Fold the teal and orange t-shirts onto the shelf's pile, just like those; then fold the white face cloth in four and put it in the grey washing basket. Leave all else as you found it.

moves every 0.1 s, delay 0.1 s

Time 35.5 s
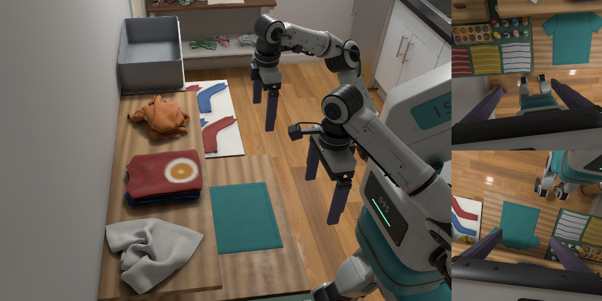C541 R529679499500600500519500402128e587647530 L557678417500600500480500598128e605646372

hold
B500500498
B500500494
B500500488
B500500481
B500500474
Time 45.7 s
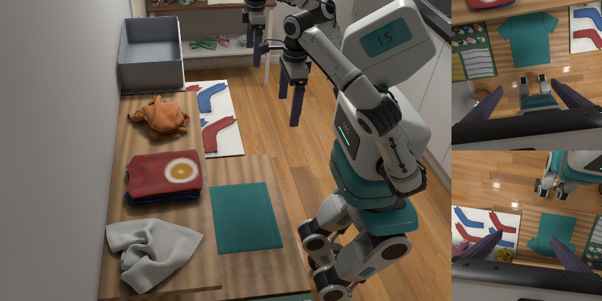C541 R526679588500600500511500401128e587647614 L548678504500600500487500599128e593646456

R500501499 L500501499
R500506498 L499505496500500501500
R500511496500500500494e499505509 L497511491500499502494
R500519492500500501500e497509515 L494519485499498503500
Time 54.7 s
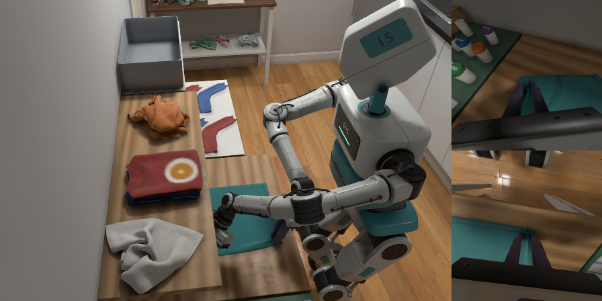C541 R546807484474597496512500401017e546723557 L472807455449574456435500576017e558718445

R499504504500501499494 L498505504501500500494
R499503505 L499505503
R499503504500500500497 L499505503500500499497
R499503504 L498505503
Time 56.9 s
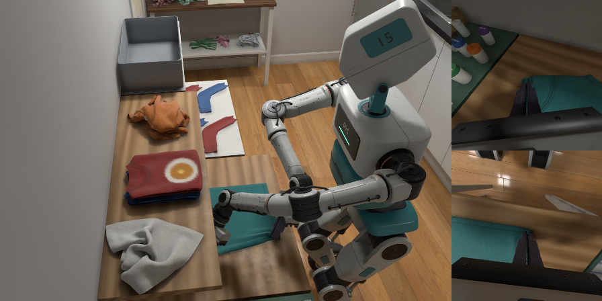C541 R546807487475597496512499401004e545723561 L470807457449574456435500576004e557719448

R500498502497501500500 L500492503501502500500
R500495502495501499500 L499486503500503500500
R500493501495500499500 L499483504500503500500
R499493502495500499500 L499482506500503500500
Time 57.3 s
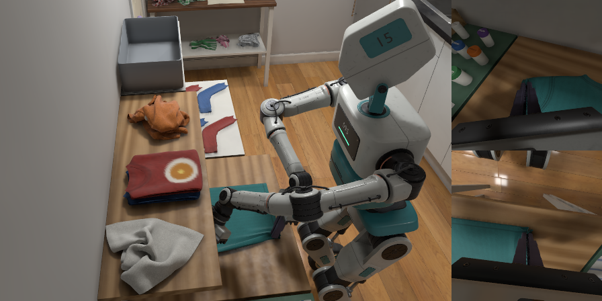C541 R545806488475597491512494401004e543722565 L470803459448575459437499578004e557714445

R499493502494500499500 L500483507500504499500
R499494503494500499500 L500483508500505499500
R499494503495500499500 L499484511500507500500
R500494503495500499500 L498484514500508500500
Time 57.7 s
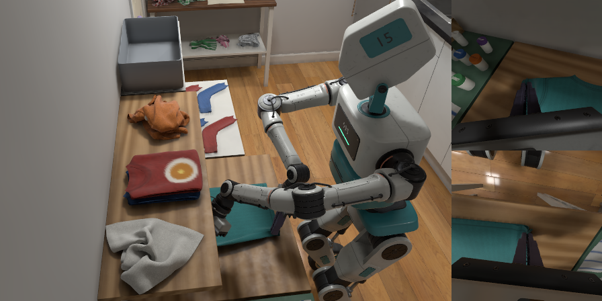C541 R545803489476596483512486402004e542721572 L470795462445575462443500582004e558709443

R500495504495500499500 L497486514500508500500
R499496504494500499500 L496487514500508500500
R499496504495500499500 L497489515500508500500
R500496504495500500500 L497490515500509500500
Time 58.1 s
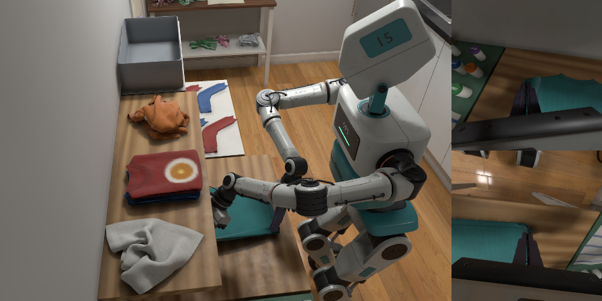C541 R545800490478594475511477403004e541721580 L469788469441575469454500589004e558705442

R500496504495500500500 L498491515500510500500
R500497505496500499500 L498492516500510500500
R499498505496500499500 L497494516500509500500
R499498504495500499500 L497497516500509500500
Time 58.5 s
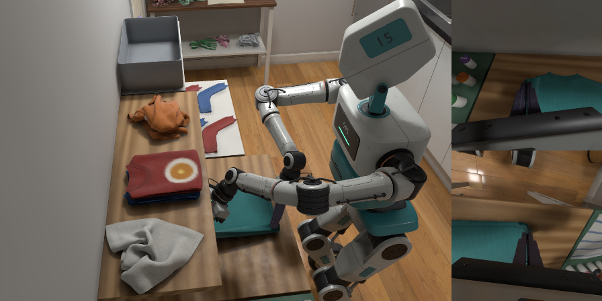C541 R545799492478593469511471405004e541722586 L468784476437575478467500594004e559703441

R500499504495500499500 L497498516500510500500
R500500504496500499500 L497498516501510500500
R499500504496500500500 L497499515501510500500
R500499504496500500500 L497500515500510500500
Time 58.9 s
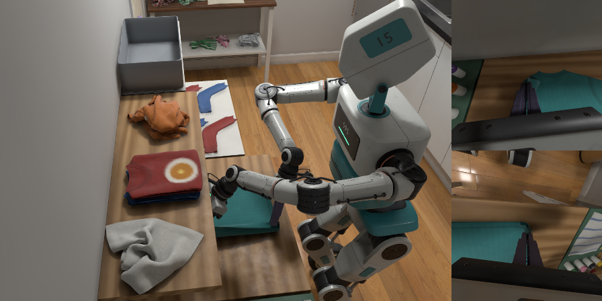C541 R544798494479590463511464407004e541723593 L466783483435575488481499598004e559703441

R500499504496500499500 L498500514500509500500
R500500503496500499500 L498500513500508500500
R499500502 L498500509500506500500
R499500502499500500500 L499500506500504500500
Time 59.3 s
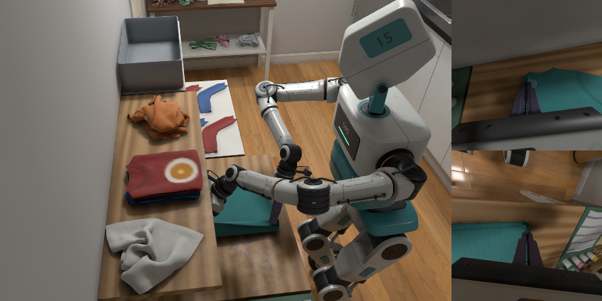C541 R544798496480588457510459409004e542725597 L466783489434575496494500600004e559703441

hold
hold
L500500500
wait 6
R500500501498500500500 L500500503500502500500
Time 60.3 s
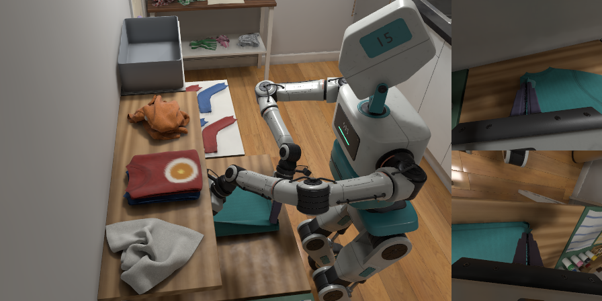C541 R544798496480588457510458410004e542725598 L465783490434575498496500600004e559703441

R500499501497500500500 L499500506500503500500
R500499503496500499500 L499500510500505501500
R500499505494500499500 L499501514500508501500
R500500505493499499500 L498501516500509500500
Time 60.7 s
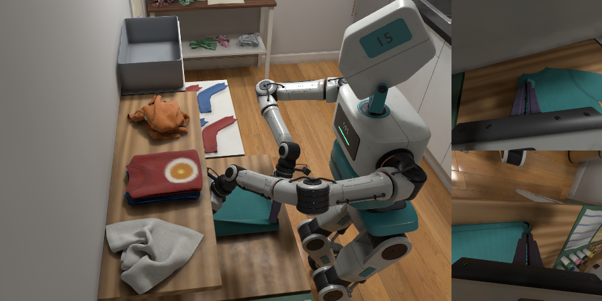C541 R544797497480585451510453413004e543726604 L465784494433574503505500600004e559704442

R500500505493499499500 L498501516500509500500
R500499504493500499500 L498502515500510500500
R500499504492500499500 L499503515501510501500
R499501504493500499500 L499506516501509501500
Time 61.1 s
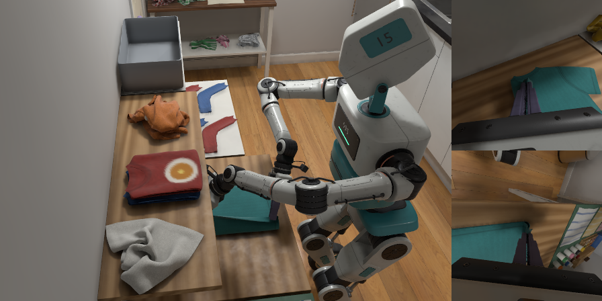C541 R544797499482580442510443418004e547730612 L464784501434574513519500598004e558705443

R498502505493500499500 L498509516500509500500
R499504505493500499500 L498512516500509500500
R500505504494500499500 L499515515500509500500
R500505503494500499500 L499516511500507500500
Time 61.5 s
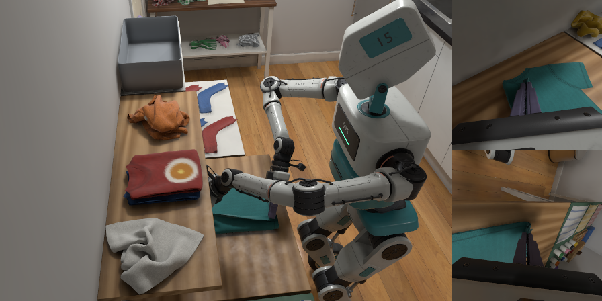C541 R544799501483574435509435425004e551733620 L464790508437574522532500595004e557710446

R500505503493500499500 L499516508500506500500
R500505502493500499500 L499517508500505500500
R499505502494500499500 L499517506500504500500
R499505502494500499500 L499517504500503500500
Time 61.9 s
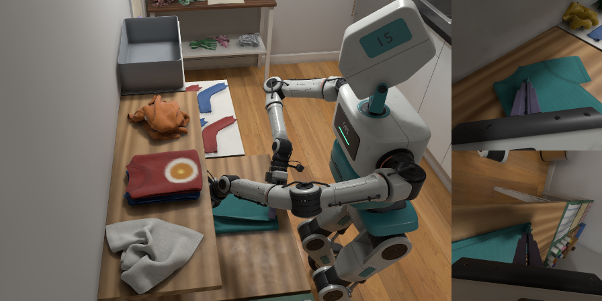C541 R544801502484567428508428431004e555737625 L463797511439574527539499592004e556715448

R500505502494500499500 L500517503500503501500
R500504501496500500500 L500513503
R500503500497500500500 L499508501500501500500
L499503500
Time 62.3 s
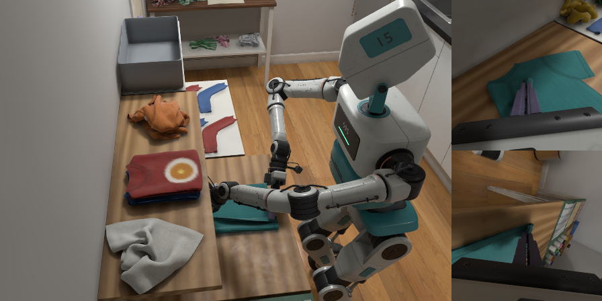C541 R544803503484562423508423436004e558740627 L463803512439574528542500591004e556719450

L500501500
hold
hold
L500500497
R500499499 L500499495
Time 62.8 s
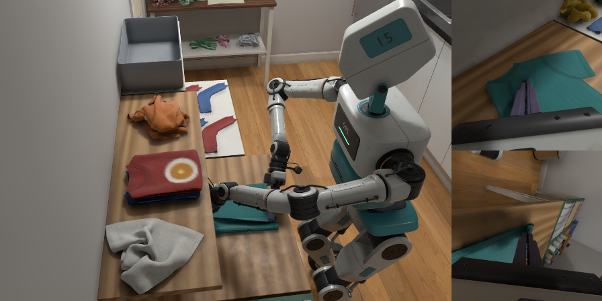C541 R544803503484562423508423437004e558740628 L463803512439574528542500591004e556719450

L500498493
R500499500500500500514 L500499493500500500514
R500499500500500500506 L501499497500501500509
R500499500500500500516 L502498502500501500522
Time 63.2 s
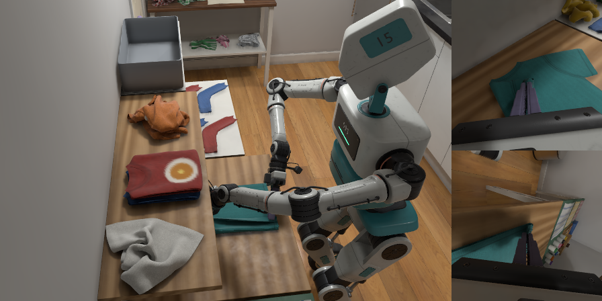C541 R544802503484562423508423437009e558740627 L463803510439574529543500591006e557719448

R500498501 L501498503
R500498501 L501498503
hold
hold
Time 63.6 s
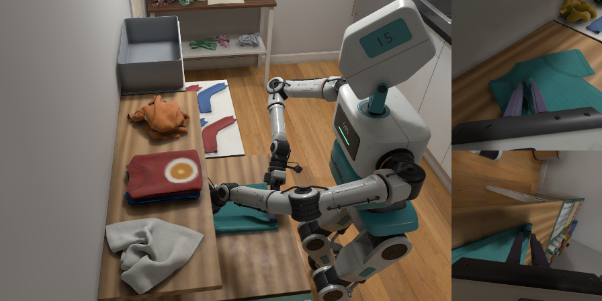C541 R544802503484562423508423437020e558739628 L464802511439574529543500590026e557718448

hold
L500500501
R500500503 L500500503
R500500506 L501500505e499495505
R499499510 L502498509e498495507
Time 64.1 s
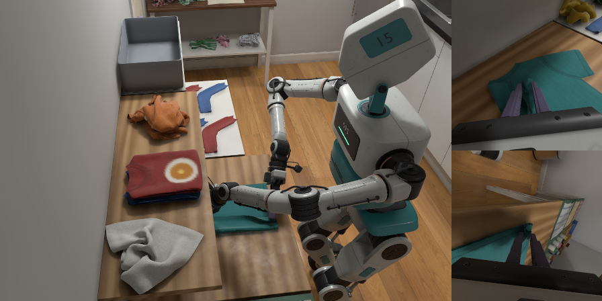C541 R544802504484562423508423437020e559739629 L464802512439574529543500590026e556717449

R498498513 L503496513
R497498514 L504497513
R497497515500500500505 L505495512500500500504
R498496515503500500500 L506493511
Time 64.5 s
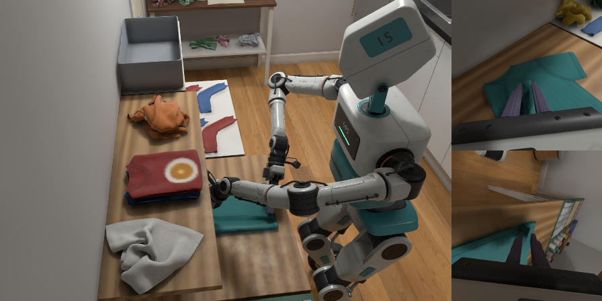C541 R543800510484562423508423437020e561734634 L466800517439574529543500590026e556716452

R498495515506500501512e498482505 L506492510500500500509
R498494515508500501500e496479503 L506491509
R498494515509500501506e496480502 L507490509500500500513
R498492514509500501500e496480501 L508488507
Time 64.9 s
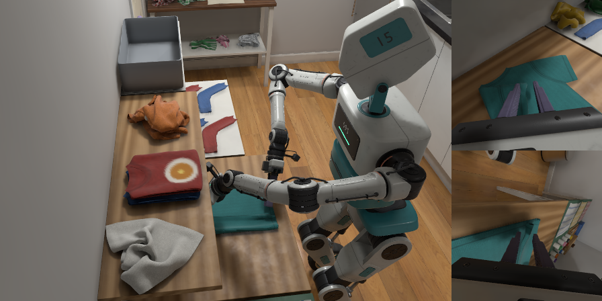C541 R542798517483570430509431429037e560726636 L469796522439574529543500590039e556713452

R498489513508500501500 L509486506
R499489512508500501500 L509486505
R500490511508500501508 L508488504500500499506
R499492508506500501500 L507490503
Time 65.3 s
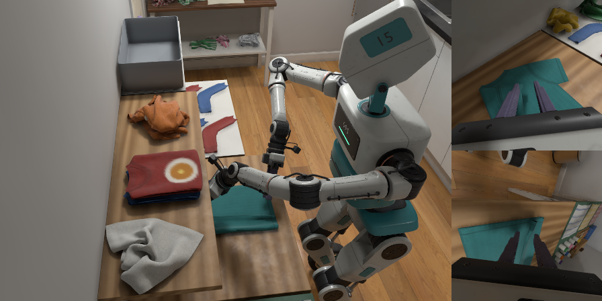C541 R541793523482577439510440421045e559718636 L472790524440574529542500591045e556708451

R499494504503500500500 L505493502
R499497502
R500499500501500500500 L500499500
hold
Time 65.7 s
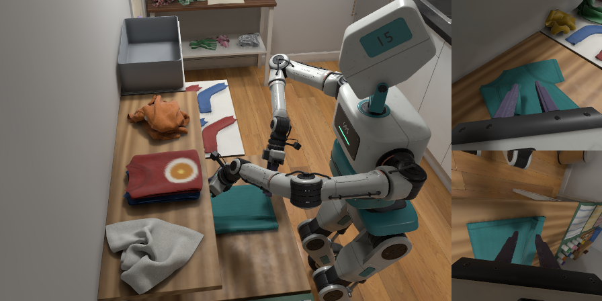C541 R541792524482579442510443419046e559716636 L474788524440575529543500591045e556707450

hold
R498499507501500501500 L505500496500499500500
R496498516503500501500 L511500491500497499500
R494497527505501502500 L518500485499496497500
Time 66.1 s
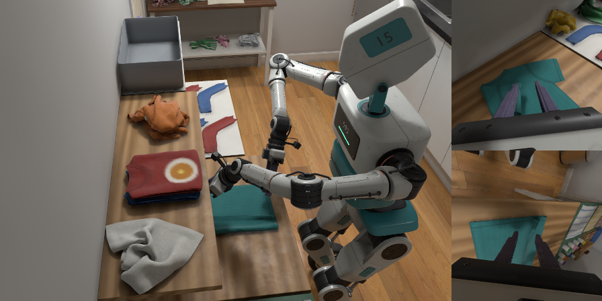C541 R540791527481580444510445417046e560715638 L476788522440575527540499591045e557706448

R491497536507501503494 L524499480498495495495
R488497541509501503500 L527499479498493495500
R485496541509501504500e519487516 L528500480498492494500e503495491
R483497537510501504504 L528501483498492494505e505489491
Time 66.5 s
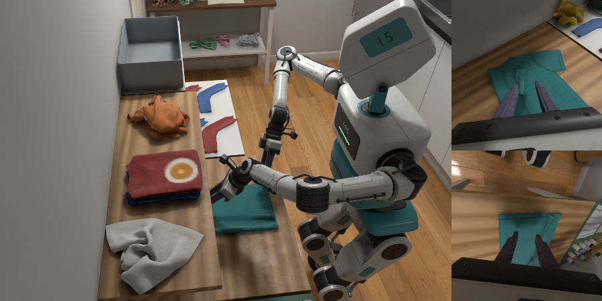C541 R535790545475585454512456411043e569710646 L487788513443580519531499595040e559702441

R482498533510502504504 L529501488498493494496
R482499527510503504500 L528501494498493494500
R482499522509504504500 L527502499498493494500
R479499519509507505500 L526502503499494494506
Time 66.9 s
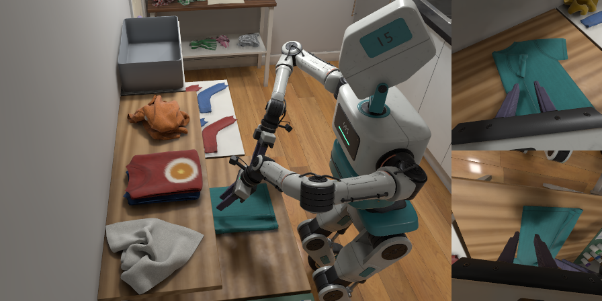C541 R527789557469589468510469405039e572708648 L500788510448585511520500598040e561698439

R476500517508509506500 L525502507499495494500
R472501515508509506500 L525502509499495494500
R469501514508509506500 L524503511499495495500
R467500511508510506500 L523504513500495495500
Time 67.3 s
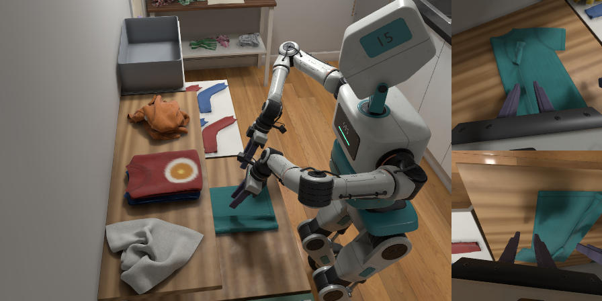C541 R515789564458589484499482402037e567707644 L511789514455589506512500599036e559697443

R467500509508510506500e479494479 L522503514500495495500
R466500507508509506500 L523503515499495494500
R465501507508509506500 L523504516499495494500
R466502504508509506500 L522504518500495495500
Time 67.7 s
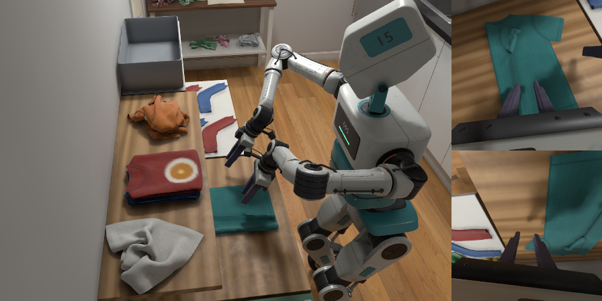C541 R499790568449586502485493401037e557706634 L521790520462592502504500600036e557697451

R466502500507509506500 L521504519500495495500
R466503496505508506500 L521505523500495496500
R465505493503508505500 L520506528500495497500
R463507489502507505500 L519507533500495496500
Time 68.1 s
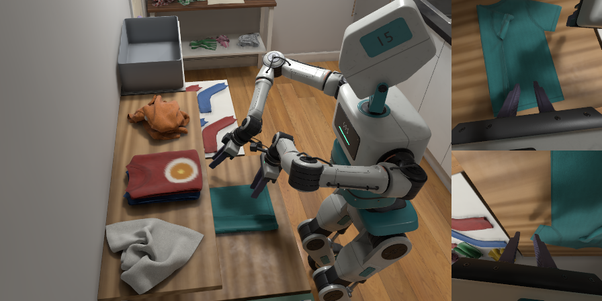C541 R484791567444581516472500404037e549708621 L531792531467595499496500600036e556699462

R461510486501507506500 L518509536501495496500
R463511487501507506500 L515511536501495497500
R468512489501506505500 L511513533500495497500
R474517493501504504500 L506517526500497498500
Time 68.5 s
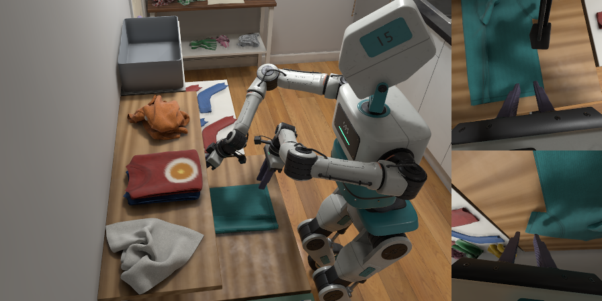C541 R468796562440576524462500408037e543714605 L538797546473596496488500599036e556705478

R480521497501502503500 L501520520501498499500
R487518498500501502500 L498518513
R493513499 L498514508
R498508499 L499508504e500510503
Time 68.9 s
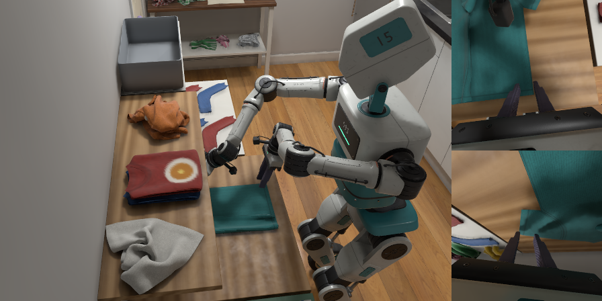C541 R461804561439574527459499409037e542720599 L538805553474597496486500599036e557711485

hold
hold
hold
R501500501 L501502498
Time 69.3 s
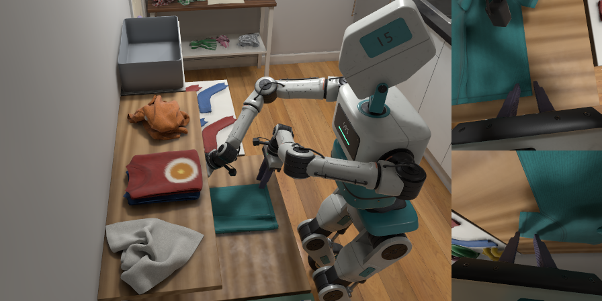C541 R461804561438574526460499409037e542721599 L538806553474597497486500599036e557713485

R501501501 L503504496
R501501502 L504504496
R502502502500500499500 L503504496
hold
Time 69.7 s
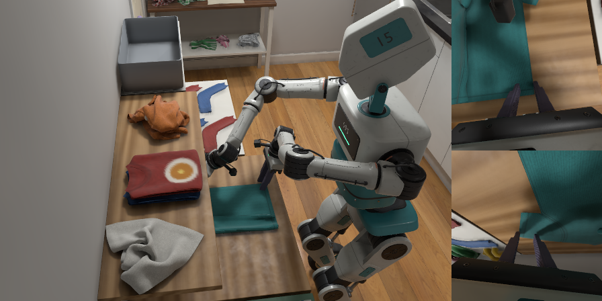C541 R462805561439575526460499408037e542721599 L539807551474596497486500599036e556713484

L501501499
hold
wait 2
R500501500 L500501500
R500503500 L500502500
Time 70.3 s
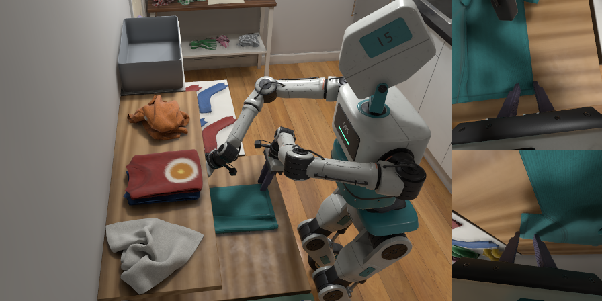C541 R462805561439575526460499408037e542721599 L539808551474596497486500599036e556713483

R500504500 L500503500
R500504500 L500504500
R500504500
R500504500 L500503500
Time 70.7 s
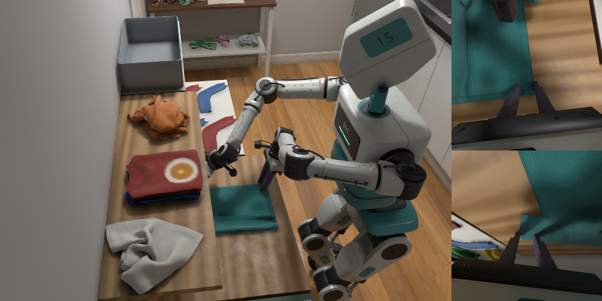C541 R462806561439575526460499409037e542722599 L539808551474596496486500599036e557713484

R500505500
hold
R500505500500500500497 L500503500500500499500
R500505500500500500490
R500505500500500499497
hold
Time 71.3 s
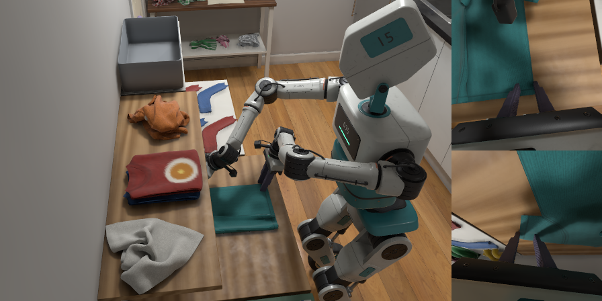C541 R462806561438574527459499409037e542722598 L539808551474597496486500599036e557713484

hold
R501505500499500499509
hold
hold
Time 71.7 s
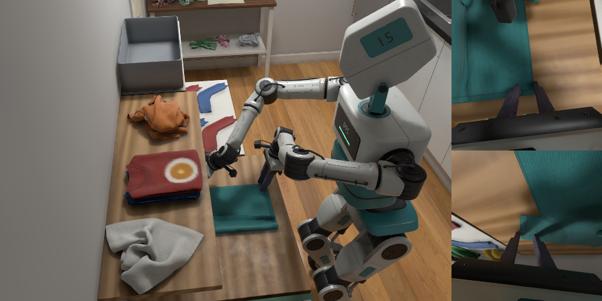C541 R462806561439574527459499409036e542722599 L539808551474597496486500599036e557713484

hold
hold
R501505500500500499495 L500503500500500500495
hold
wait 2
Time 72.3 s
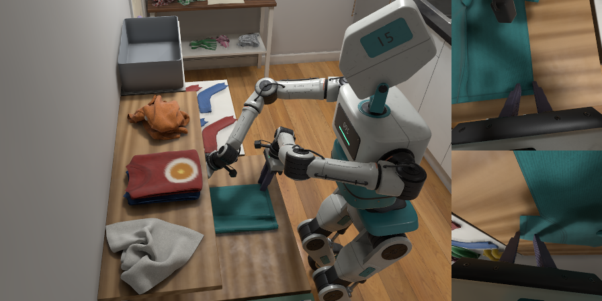C541 R462806561439574527459499409031e542722598 L539808551474596496486501599031e557713484

R501504500
L500504500
R501505500500499499495 L500504500501500500494
R500505499 L500503499
R500504498500500499494 L500503498500500499495
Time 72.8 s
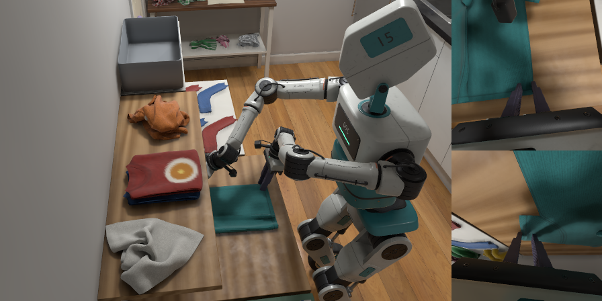C541 R462806561438574527460500409026e542722598 L539808551474596496486500599025e556713484

R500505497 L500503498
R500505497499500499495 L500503497500500500495
R500504497 L500504496
R499504497499500499495 L500504497500500500495
